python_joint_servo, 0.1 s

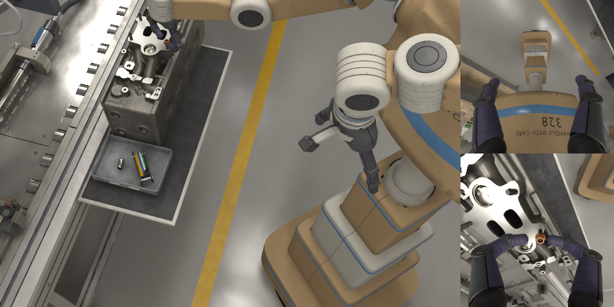R joints 54 32 16 34 79 -94 144, 378 -636 1108, 4 -4 -100, -20 98 -5, 29, tips 0 -22 130, 0 23 130. L joints 151 -18 -134 74 -12 80 -53, 313 -25 1416, -18 0 -98, 0 -100 0, 126, tips 0 75 146, 0 -74 147. Torso joints 760. Camera 681 192 2117, -25 -39 -88, -86 50 2
right.servo_j([0.936, 0.563, 0.279, 0.601, 1.375, -1.643, 2.519])
right.gripper.move(0.029)
right.move_thumb(0.000, -0.022, 0.130)
right.move_index(0.000, 0.023, 0.130)
left.servo_j([2.630, -0.309, -2.332, 1.298, -0.207, 1.391, -0.923])
left.gripper.move(0.126)
left.move_thumb(0.000, 0.075, 0.146)
left.move_index(0.000, -0.074, 0.147)
torso.move(0.760)

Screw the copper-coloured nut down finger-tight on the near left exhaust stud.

right.servo_j([0.936, 0.562, 0.275, 0.602, 1.380, -1.646, 2.514])
right.gripper.move(0.027)
right.move_index(0.000, 0.021, 0.130)
left.servo_j([2.629, -0.309, -2.335, 1.295, -0.206, 1.393, -0.924])
